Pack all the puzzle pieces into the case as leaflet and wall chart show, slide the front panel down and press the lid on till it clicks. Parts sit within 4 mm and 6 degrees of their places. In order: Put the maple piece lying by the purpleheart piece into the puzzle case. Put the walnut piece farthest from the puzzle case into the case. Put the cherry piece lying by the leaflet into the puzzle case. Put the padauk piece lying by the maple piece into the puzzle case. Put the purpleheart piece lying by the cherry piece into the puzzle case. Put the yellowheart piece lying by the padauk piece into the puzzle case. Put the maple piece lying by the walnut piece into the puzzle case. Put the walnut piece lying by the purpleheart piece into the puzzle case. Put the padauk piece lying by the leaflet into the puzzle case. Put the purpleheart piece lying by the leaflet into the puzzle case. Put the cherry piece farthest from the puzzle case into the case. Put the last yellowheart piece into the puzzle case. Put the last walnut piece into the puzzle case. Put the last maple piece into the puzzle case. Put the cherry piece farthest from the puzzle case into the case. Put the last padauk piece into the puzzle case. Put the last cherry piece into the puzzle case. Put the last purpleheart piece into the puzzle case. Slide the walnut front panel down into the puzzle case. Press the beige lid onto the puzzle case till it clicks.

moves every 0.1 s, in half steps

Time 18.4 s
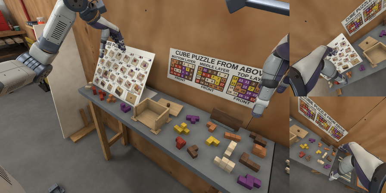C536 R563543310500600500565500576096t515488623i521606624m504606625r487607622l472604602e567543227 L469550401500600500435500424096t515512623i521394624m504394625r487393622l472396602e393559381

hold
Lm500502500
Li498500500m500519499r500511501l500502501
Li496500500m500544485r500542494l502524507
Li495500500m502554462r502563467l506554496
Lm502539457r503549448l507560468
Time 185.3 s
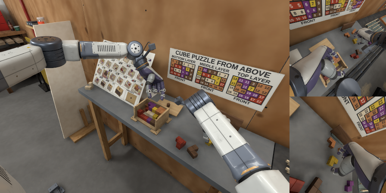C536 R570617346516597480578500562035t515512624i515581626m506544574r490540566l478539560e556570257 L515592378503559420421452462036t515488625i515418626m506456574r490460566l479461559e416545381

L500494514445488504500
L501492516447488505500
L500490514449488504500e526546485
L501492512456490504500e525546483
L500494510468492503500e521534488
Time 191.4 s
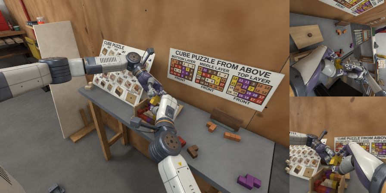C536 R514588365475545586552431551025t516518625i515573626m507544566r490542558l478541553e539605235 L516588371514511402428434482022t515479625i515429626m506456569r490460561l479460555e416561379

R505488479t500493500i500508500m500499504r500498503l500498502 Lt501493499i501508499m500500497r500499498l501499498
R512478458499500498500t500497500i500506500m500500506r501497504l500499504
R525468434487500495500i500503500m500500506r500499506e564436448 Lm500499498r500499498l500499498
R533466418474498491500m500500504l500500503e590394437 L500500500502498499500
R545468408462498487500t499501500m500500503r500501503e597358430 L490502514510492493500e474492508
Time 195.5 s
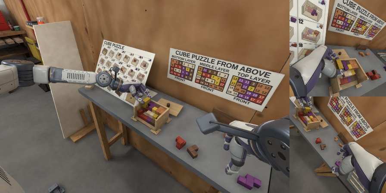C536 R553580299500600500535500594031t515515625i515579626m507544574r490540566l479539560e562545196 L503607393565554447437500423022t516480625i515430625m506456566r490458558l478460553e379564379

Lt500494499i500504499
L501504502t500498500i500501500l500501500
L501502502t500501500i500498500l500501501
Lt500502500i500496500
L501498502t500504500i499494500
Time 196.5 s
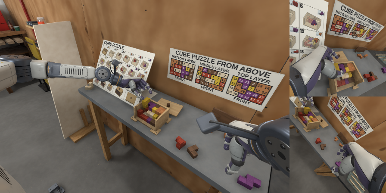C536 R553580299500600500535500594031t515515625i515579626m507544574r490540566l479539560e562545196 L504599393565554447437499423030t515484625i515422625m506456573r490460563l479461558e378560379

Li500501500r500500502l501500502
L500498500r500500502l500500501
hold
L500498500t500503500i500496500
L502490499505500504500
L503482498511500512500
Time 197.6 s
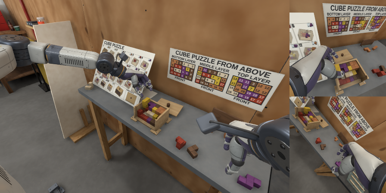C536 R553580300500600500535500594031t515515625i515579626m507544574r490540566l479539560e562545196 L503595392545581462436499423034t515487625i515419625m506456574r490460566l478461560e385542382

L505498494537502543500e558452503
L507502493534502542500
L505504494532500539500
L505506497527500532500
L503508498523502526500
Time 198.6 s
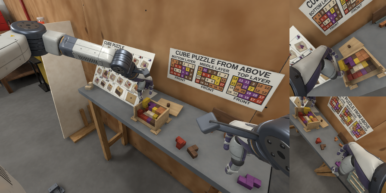C536 R553580300500600500535500594031t515515625i515579626m507544574r490540566l479539560e562545196 L503601392506600494435499424034t515487625i515419625m506456574r490460566l478461560e403533382

hold
L500514500
L500526500t500494500i500505500e503504501
L498530501
L500522500502500499500i500505500
L500514500t500496500i500505500
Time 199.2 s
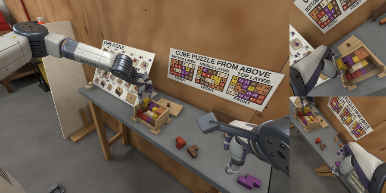C536 R553580300500600500535500594031t515515625i515579626m507544574r490540566l479539560e562545196 L503606392506600494435500424027t515482625i515424625m506456574r490460566l478461560e404534382

L500506500t500496500i500505500
L500502500t500496500i500499500
Lt500495500i500499500
Lt500498499i500503499
Lt500495499i501509499m500500498r500500498l500499498
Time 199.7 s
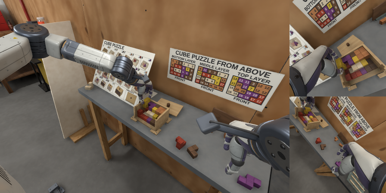C536 R553580299500600500535500594031t515515625i515579626m507544574r490540566l479539560e562545196 L503607392506600495435500424022t515477625i515424625m506456574r490460566l478461560e404535382

L500498500m500500497r500500497l501500497
L499490498t500495499m500500497r500500497l501500497
L499480498m500500497r500500497l501499497
L500470500m500500497r500500497l500500498
L501464502t501494499m500500497l500500498
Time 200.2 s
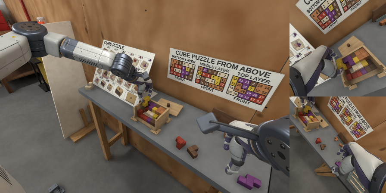C536 R553580300500600500535500594031t515515625i515579626m507544574r490540566l479539560e562545196 L503603392506600495435500424021t515478624i515427625m506456569r490460561l479460555e404533382

L500466500m500500497r500499498l500499498
L500470500
L500482500
Lm500499499r499499499l500500499
hold
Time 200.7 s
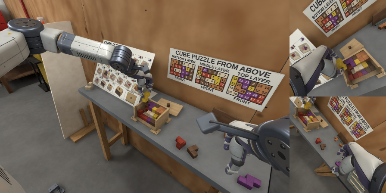C536 R553580299500600500535500594031t515515625i515579626m507544574r490540566l479539560e562545196 L503597392506600495435500424022t515478624i515427625m506456566r490459559l478459553e403531382

hold
L503490498503500505500
L505484494508500512500
L505500494508500512500e525484495
L503520498
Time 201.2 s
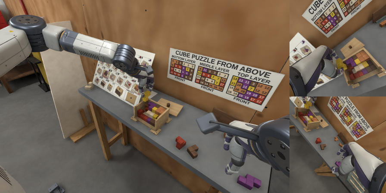C536 R553581299500600500535500594031t515515625i515579626m507544574r490540566l479539560e562545196 L504597391500600499435499424022t515478624i515427625m506455566r490458558l478459553e406528381

L500520500
hold
hold
hold
L503500498509500503500
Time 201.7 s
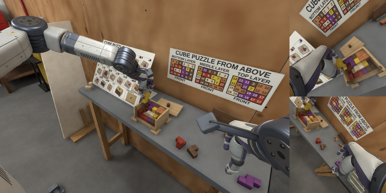C536 R553580300500600500535500594031t515515625i515579626m507544574r490540566l479539560e562545196 L504598391500600499436500424022t515478624i515427625m506455566r490458558l478459553e407529381

L502500496516500506500
L502504496
L502510499504500502500
L500522500
L498530501
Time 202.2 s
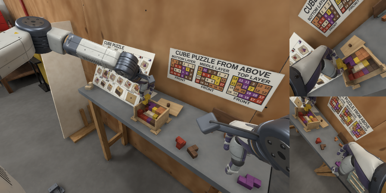C536 R553580300500600500535500594031t515515625i515579626m507544574r490540566l479539560e562545196 L504601391497600506435503424022t515478624i515427625m506455566r490458558l478459553e410530381

L497528502
L497522502
L498514501
L500510500
L501506502
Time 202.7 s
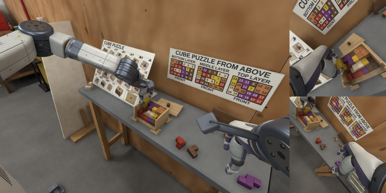C536 R553580300500600500535500594031t515515625i515579626m507544574r490540566l479539560e562545196 L504606391497600506435503424022t515478624i515427625m506455566r490458558l478459553e410533381

hold
L501500502
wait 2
Lt500495499i500504499
L500498500t500498500i500501500
Lt500501500i500499500
L500496500t500504500i500497500e502490499
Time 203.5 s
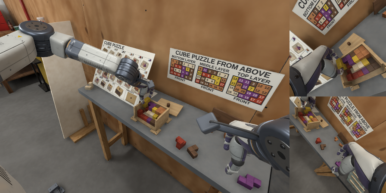C536 R553580300500600500535500594031t515515625i515579626m507544574r490540566l479539560e562545196 L504606392497600506435503424023t515478625i515426625m506455566r490458558l478459553e410533381

L500484500t500504500i500496500
L500470500i500497500
L500460500t500503500i500499500m500501503r500500502l500501502
L500460500m500501505l501502503
L500474500m500500506l501502503
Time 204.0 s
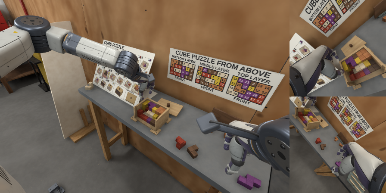C536 R553580299500600500535500594031t515515625i515579626m507544574r490540566l479539560e562545196 L504599392497600506435503424029t515483624i515422625m506456569r490459560l478461555e409529381

Lm500500505r500500502l501501503
hold
Lr500500502
R499502503t500498500i500502500 L497498499m500500501r500500502l500500502
R498516518500508500500 L484486499r500500502
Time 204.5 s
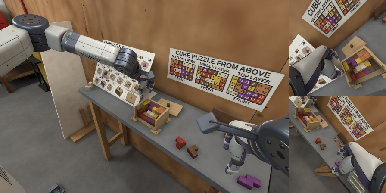C536 R553581300500600500535500593033t515514625i515580626m507544574r490540566l479539560e562545196 L503597392497600506435503424029t515484624i515422625m506456574r490459563l479462558e409528381

R496534539500518500500 L466472500r500500502
R493550561500532500500 L437470500l500499501e435478501
R492560573500544500500 L410474499497500499500r500501501
R490568580500552500500i500500499e514534619 L388478500r500501501
R489568583501558497500e505536633 L378476499496500498500
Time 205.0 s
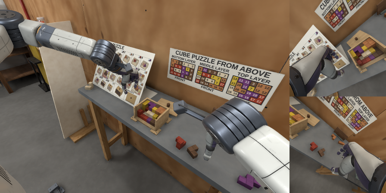C536 R551595317499600500566500576034t515513625i515581626m507544574r490540566l479539560e566552217 L483590391498600506435503424029t515484624i515422625m506456574r490460566l478461560e389525381

R491568582501558497500 L377474498496500498500
R491570579500556500500 L376474496494500499500
R493568568500546500500 L378474497
R494564555501534497500 L377474498496500501500
R496554532501520497500 L381476497
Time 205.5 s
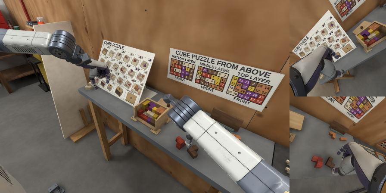C536 R550613335500600500590500543034t515513625i515581625m507544574r490540566l479539560e562563246 L450583391500600502436501424030t515484624i515422625m506456574r490460566l478461560e354531371

R498542511 L387476495497500499500
R501526502 L403478497497500499500
L418484498
L441488499498500501500
L458492500
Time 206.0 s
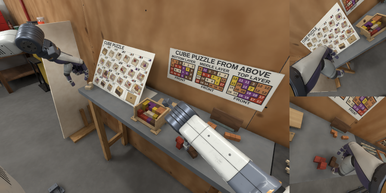C536 R550617335501600500591499542034t515513625i515581625m507544574r490540566l479539560e561566248 L429578390500600501436501424030t515484624i515422625m506456574r490460566l478461560e333543355

L477494502
hold
L500500500
hold
R500502500
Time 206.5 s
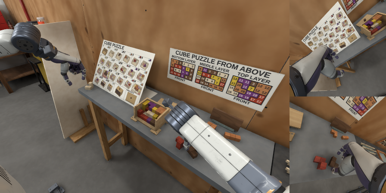C536 R550617335501600500591499542034t515513625i515581625m507544574r490540566l479539560e561566248 L427578390500600501436500424030t515484624i515422625m506456574r490460566l478461560e331544352

R500514500e502498499
R500526500t500505500i500495500
R500528500
R500524500t500505500i500495500
R500514500t500505500i500496500
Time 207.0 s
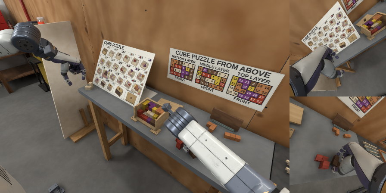C536 R550623335501600500591499542026t515518625i515575625m507544574r490540566l479539560e560568248 L427578390500600501436500423030t515484624i515422625m506456574r490460566l478461560e331544353

Ri500496500
Rt500504499i500496500
Rt500505499i500496500
Rt500503500i500498500
Rt501506499i501494499m500500497r500500497l500500498
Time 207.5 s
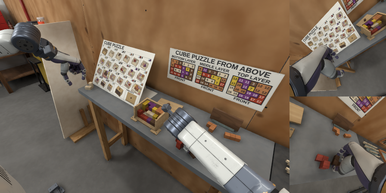C536 R549623335501600500591499542022t515521625i515573625m507544574r490540566l479539559e560568248 L427578390500600501436500423030t515484624i515422625m506456574r490460566l478461560e331544353

R502496499
R502476499t501507499i501493499m500500497r500500497l501500497
R498448504t500507499i500493499m500500497r500500497
R486424515498494501500m500500497r500500497l501500498
R467412530498488501500m500500497r500500497l500500498e500460534
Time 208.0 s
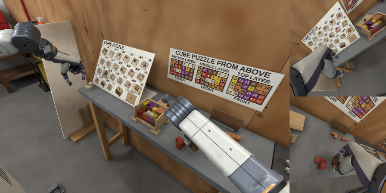C536 R548611337500600500590500544021t515522624i515572625m507544569r490540561l479539556e561565249 L427578390500600501436500423030t515484624i515422625m506456574r490460566l478461560e331544353

R444422553500482500500e489460558
R425442574500480500500m500500497r500501498l500501498
R412468583498476501500
R408482588501474502500
R406494589501474502500r499501499l500501499e449494584
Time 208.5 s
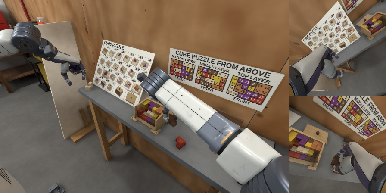C536 R527600357499600500579501562021t515522624i515572625m507544565r490541559l479540553e554559269 L427578390500600501436500423030t515484624i515422625m506456574r490460566l478461560e331544353

R407496587500474500500e443488583
R410498584500476500500e439494577
R412498583503480501500e435494572
R425504571503484501500
R439510557500488500500
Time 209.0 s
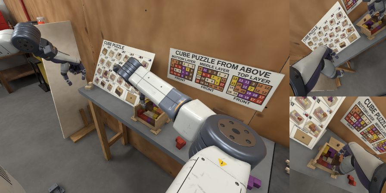C536 R505600378499600499566501575021t515522624i515572625m507544565r490541558l478541553e537557289 L427578390500600501436500423030t515484624i515422625m506456574r490460566l478461560e331544353

R464522532500494500500
R483530514
R498522504
hold
R502500499
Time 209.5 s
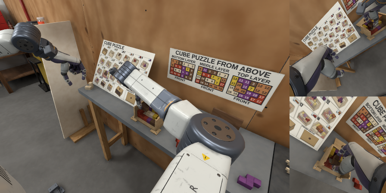C536 R502605381499600499565501576021t515522624i515572625m507544565r490541558l478541553e532559292 L427578390500600501436500423030t515484624i515422625m506456574r490460566l478461560e331544353

hold
R500500500502498499500
R497500499502496496500
R497502499502496492500
R497506499
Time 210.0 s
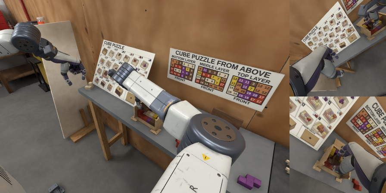C536 R501605381503600500563498578021t515522624i515572625m507544565r490541558l478541553e532559292 L427578390500600501436500423030t515484624i515422625m506456574r490460566l478461560e331545353

R497510499501498497500
R500520500
R500530500
R500532500
R500526500
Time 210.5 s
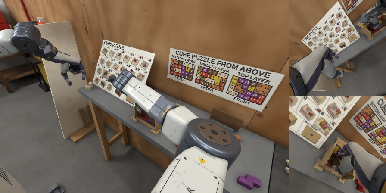C536 R501611381504600501562497578021t515522624i515572625m507544565r490541558l478541553e532562292 L427578390500600501436500423030t515484624i515422625m506456574r490460566l478461560e331545353

R500514500
hold
hold
R500500500
Rt499506499i501493499r500501500
hold
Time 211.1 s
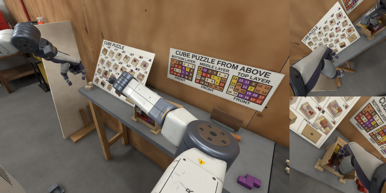C536 R501613381504600501562497578021t514522624i515572625m507544565r490542558l478541553e531563292 L427578390500600501436500423030t515484624i515422625m506456574r490460566l478461560e331545353

Rt500505499i501495499
Rt500502500i500498500
R500498500t501499500i500501500r500499500
Rt501497500i500503500
R500496500t501497500i500503500
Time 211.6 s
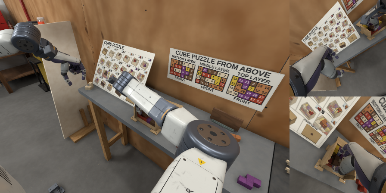C536 R501612381504600501562497578025t515519624i515575625m507544565r490541558l478541553e531563292 L427578390500600501436500423030t515484624i515422625m506456574r490460566l478461560e331545353

R500484500
R500470500t500498500m500500504r500500502l500499502e503476505
R500460500m500500506r500500504l500500503e503474505
R500460500m500500506r500499503l500499503e504478502
R500476500m500500505r500500502l500500503
